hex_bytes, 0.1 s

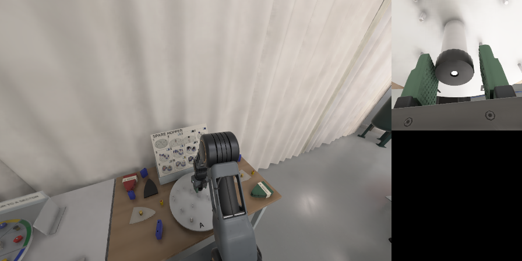R 27 716 483, 0 100 0, 87 0 49, 49. Base. Camera 1643, 0 54 84, 100 0 0

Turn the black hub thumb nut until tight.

8008008008018016F97AB800800800
